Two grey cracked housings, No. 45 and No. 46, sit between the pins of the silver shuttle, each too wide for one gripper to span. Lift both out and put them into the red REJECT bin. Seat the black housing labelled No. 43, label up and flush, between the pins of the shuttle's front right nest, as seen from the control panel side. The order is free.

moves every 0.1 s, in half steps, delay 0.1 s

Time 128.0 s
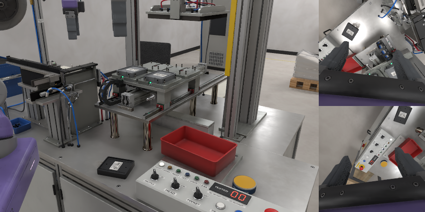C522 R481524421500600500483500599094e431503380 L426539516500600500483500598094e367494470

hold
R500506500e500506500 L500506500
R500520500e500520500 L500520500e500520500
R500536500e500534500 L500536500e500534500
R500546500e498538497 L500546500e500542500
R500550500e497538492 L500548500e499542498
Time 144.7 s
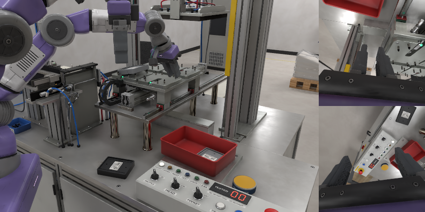C522 R481539421500600500483500599094e431518380 L516573517535586538422505562022e422525474

L427478578495496494500
L428476577495496494500
L428478577495498494500
L427480578495498494500
L428480580495498494500
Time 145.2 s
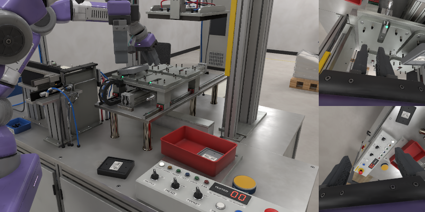C522 R481539421500600500483500598094e431518380 L496567539540585535421513560022e406520483

L431482580496496495500
L434486578496496495500
L446496570496498495500
L463508560
L491526543499500498500
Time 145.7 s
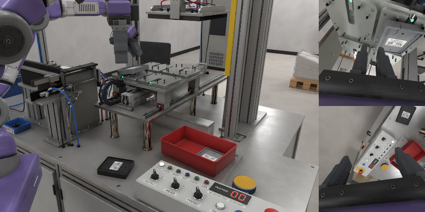C522 R481539421500600500483500598094e431518380 L479564559543584532420519557022e400522489

L509536528
L510524515
hold
hold
hold
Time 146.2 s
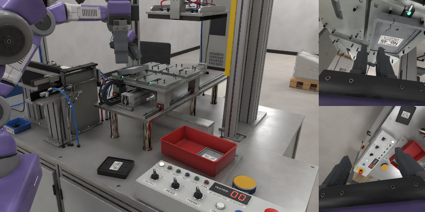C522 R481539421500600500483500598094e431518380 L480570565544584532420520557022e403524492

L508514504
L515526506499500498500
L519530508
L519528511500500497500
L515524509
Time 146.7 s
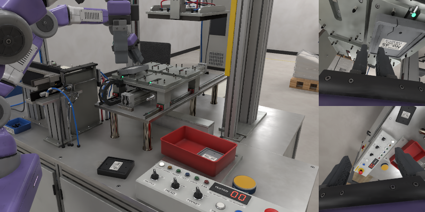C522 R481539421500600500483500598094e431518380 L483575566544584531421520557022e406527494

L509518505500500500478
L505510503
L501504502
hold
hold
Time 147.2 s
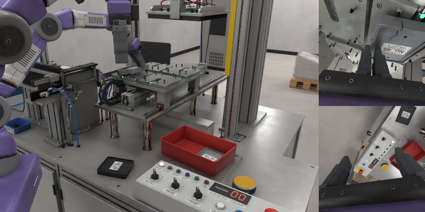C522 R481539421500600500483500598094e431518380 L485578567545584532421521557005e407529495

hold
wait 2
L500486500
L502470499
L503456495
L509448488
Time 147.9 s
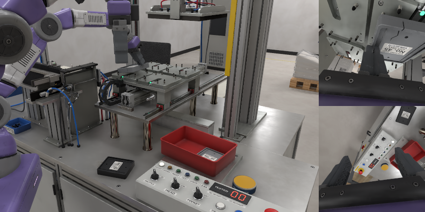C522 R481539421500600500483500598094e431518380 L485574567545584531421521557004e407529494

L524450469501500502500
L539458446
L553468428502502503500
L559478420
L560488417502502503500
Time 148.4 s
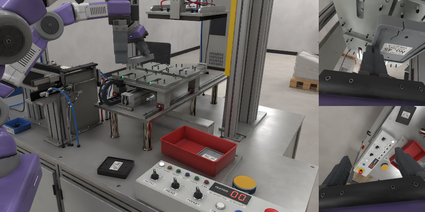C522 R481539421500600500483500598094e431518380 L494562554544584532421519558004e412526487

L560492417504502505500
L563494418504504505500
L563496418502504503500
L561502419502502503500
L562508421502502503500
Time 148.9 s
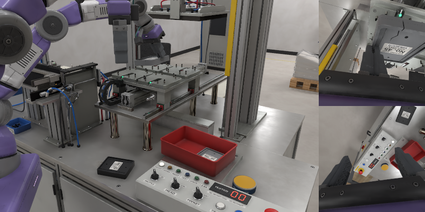C522 R481539421500600500483500599094e431518380 L511561531541585533422515560004e422527478

L562516421502504503500
L562526423504504505500
L561538429504502505500
L559552436502502503500
L551566445502504503500
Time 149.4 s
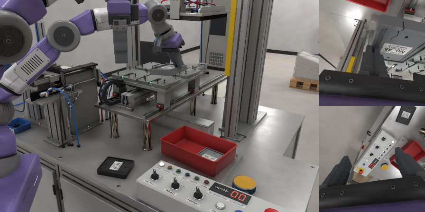C522 R481539421500600500483500598094e431518380 L527568510539585535423510563004e436536468

L544576455502504503500
L538586468502502503500
L533594477502502503500
L526598487502502503500
L518600496502502503500
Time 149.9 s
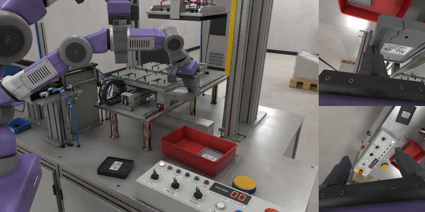C522 R482539421500600500483500598094e431518380 L538591500537586536424506565004e444546463

L512600503502504503500
L509600505502502503500
L507600509502502503500
L503596510504502502500
L501580507
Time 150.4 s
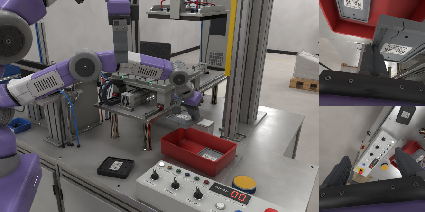C522 R482539421500600500483500598094e431518380 L541619501535586537425502566004e449556464

L500560503
L500530503
L500508500
hold
hold
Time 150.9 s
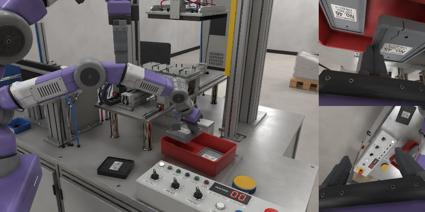C522 R481539421500600500483500598094e431518380 L541630502535586538425501566004e450560464

L500500500
hold
L500508500500500503500
L500520500
L498540501501500502500
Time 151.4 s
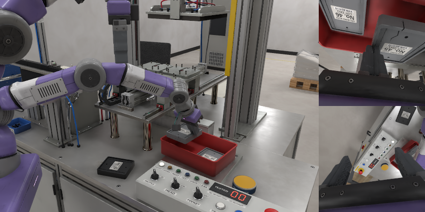C522 R481539421500600500483500598094e431518380 L542632502534586538425500567004e451562464

L498556501
L499562498501500502500
L499556498
L498544501
L498530501
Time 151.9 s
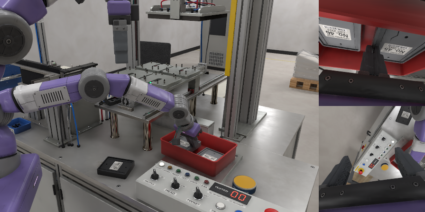C522 R482539421500600500483500598094e431518380 L541647502533586539425499566004e453570463

L500518500500502500514
L502508499500500500513
L500502500500500500500
hold
hold
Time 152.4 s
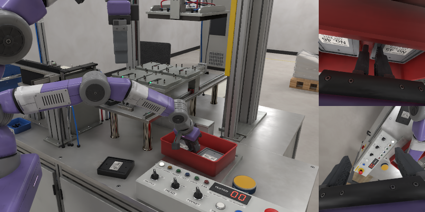C522 R481539421500600500483500598094e431518380 L541649502534586538426499567018e454572463

hold
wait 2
L500492500
L499480498500500500505
L494460492500504500500
L482446486500510500500
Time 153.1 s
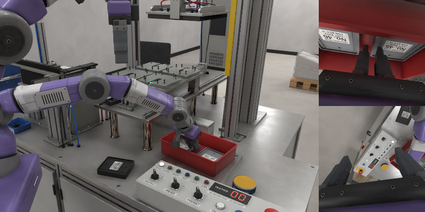C522 R482539421500600500483500598094e431518380 L541645501534586538426499568017e453567463

L462442474500518500500
L442446462500526500500e451384503
L427454456500532500500
L416462454498536501500
L409472462498536501500
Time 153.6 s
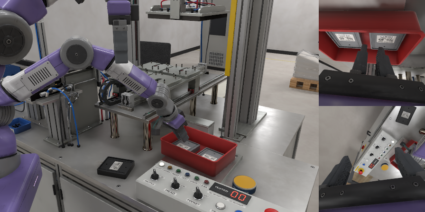C522 R481539421500600500483500598094e431518380 L524631491543586528446499584022e439538463

L408480471498536501500
L409488478498538501500
L407496489500538500500
L406504497500538500500
L407510505498536501500
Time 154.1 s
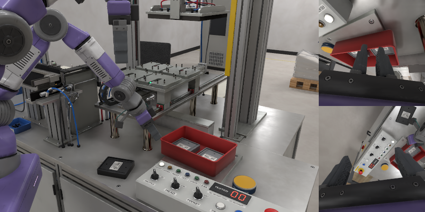C522 R481539421500600500483500598094e431518380 L498628487550586511479500598022e420522472

L413516510498534501500
L423520512498530501500
L431520513500528500500
L437520514500524500500
L441522513498520501500
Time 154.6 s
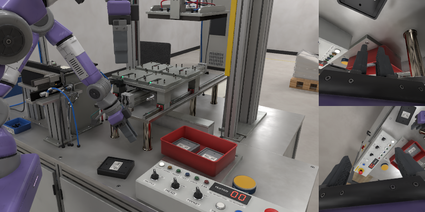C522 R481539421500600500483500598094e431518380 L478633490551586497506500600022e403523489

L444522513498520501500
L443528515500520500500
L443540515499522498500
L462546510499518498500
L489548506500510500500
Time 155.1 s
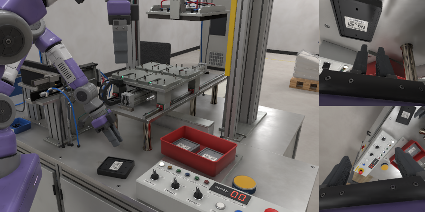C522 R481539421500600500483500599094e431518380 L463642494550586487525500597022e389532505

L506536498
hold
hold
hold
L501502502
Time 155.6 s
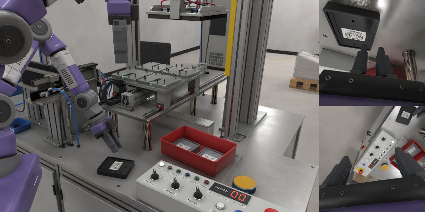C522 R481539421500600500483500598094e431518380 L464647494549586486527500596022e394533505

L510512500
L514524499
L518532496
L518532496
L516526498
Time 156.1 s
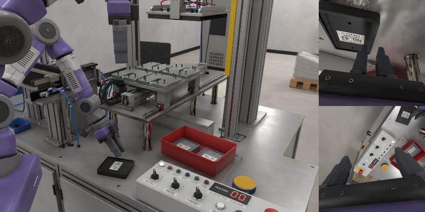C522 R481539421500600500483500598094e431518380 L468653493549586486527500596022e404536504

L512518499500500500478
L504510499
L502504499
hold
hold
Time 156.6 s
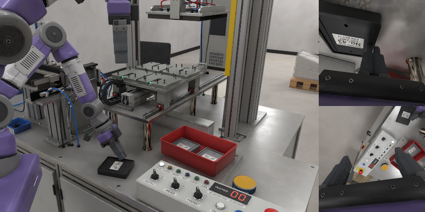C522 R481539421500600500483500598094e431518380 L469655493549586486527500596004e407538503

hold
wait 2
L498482501
L500458503500498500500
L501428502500490500500
L500410503500482500500
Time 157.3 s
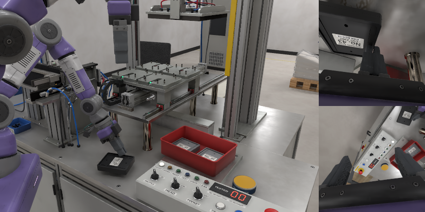C522 R481539421500600500483500598094e431518380 L469647493550586488523500597004e400533502

L502400506500478500500
L503398510498476501500
L505398516498472501500
L506398521500470500500
L510398523500470500500
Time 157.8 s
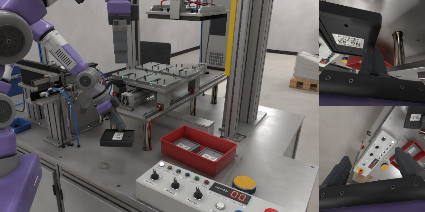C522 R481539421500600500483500598094e431518380 L470618497551586501499500600004e384518490

L511400527499470498500
L514404534499470498500
L518406542500470500500
L521408550500468500500
L522414557500466500500
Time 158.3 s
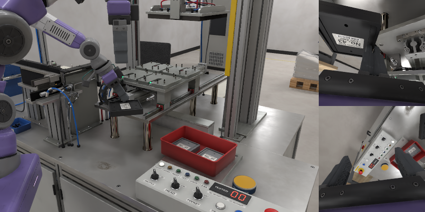C522 R481539421500600500483500598094e431518380 L474592507549586515470501595004e380511479

L525420564500466500500
L528428572500468500500
L533438581502468499500e530530551
L537448586502468499500
L538458590502470499500
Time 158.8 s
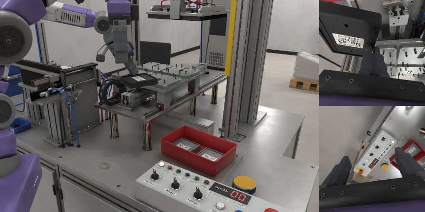C522 R481539421500600500483500598094e431518380 L483573527541586529442501581004e387518489

L541466590502472499500
L543478593502472499500
L544492595500472500500
L541510587501476502500
L537526576503480500500
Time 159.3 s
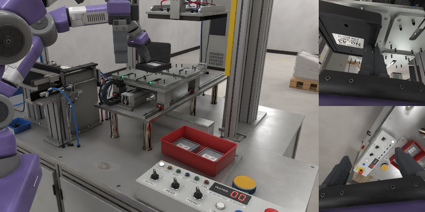C522 R482539421500600500483500598094e431518380 L494569552532587538423500563004e409534499

L524538550503488498500
L513542526502494499500
L501524512
L501508502
hold
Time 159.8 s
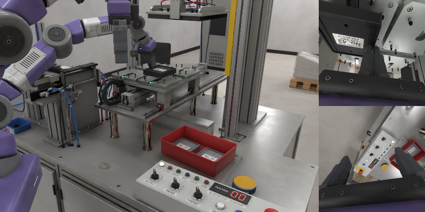C522 R481539421500600500483500598094e431518380 L497577559529586541419500558004e415541501

hold
L500508500500500497500
L499516498
L499518498
L499516498499500498500
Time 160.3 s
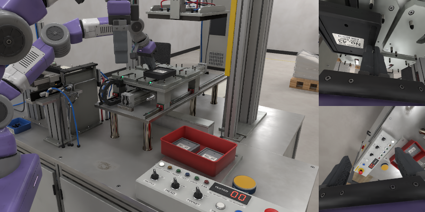C522 R481539421500600500483500598094e431518380 L497580559530586541419501558004e413540501

L500516500
L500514500
L500510500
hold
hold
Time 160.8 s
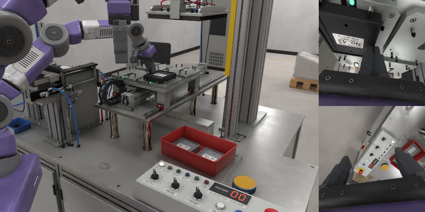C522 R481539421500600500483500598094e431518380 L497583559531586541419502558004e412540502

hold
L500498500500500500518
hold
L500500500
hold
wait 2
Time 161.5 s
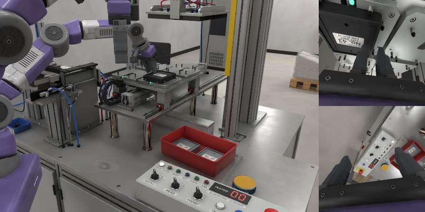C522 R481539421500600500483500598094e431518380 L497583559531586541419502558022e412540502

L500496500
L500488500
L499474498
L498456497
L493436491e505492491
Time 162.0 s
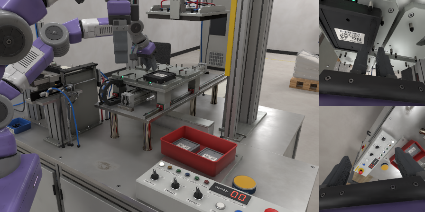C522 R481539421500600500483500598094e431518380 L497577559531586541419502558022e413539501

L484422482
L474414477500498500538
L469414471
L471426472
L477442477
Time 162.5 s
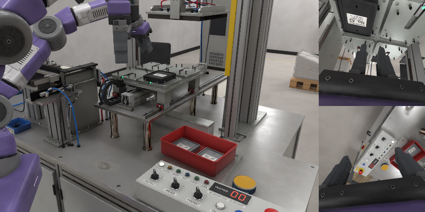C522 R481539421500600500483500598094e431518380 L490555552531586541418502557039e410532496

L485464484
hold
hold
L501500502
hold
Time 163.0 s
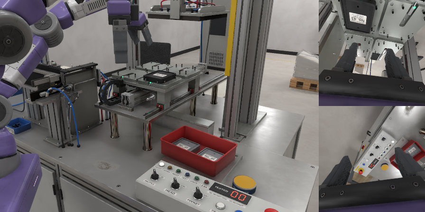C522 R481539421500600500483500598094e431518380 L488550550531586541418502557060e410530494

L500500500
hold
hold
hold
hold
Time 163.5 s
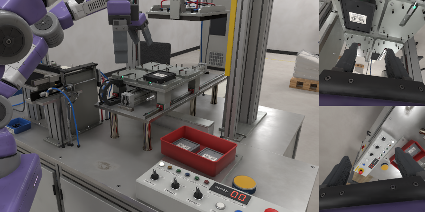C522 R481539421500600500483500598094e431518380 L488550551531586541418502557060e410530494

hold
hold
hold
hold
hold
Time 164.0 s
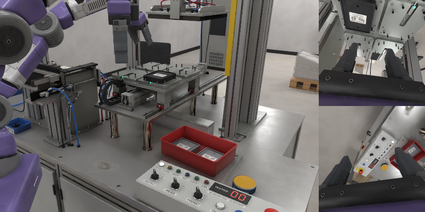C522 R481539421500600500483500598094e431518380 L488550550531586541418502557060e410530494

done
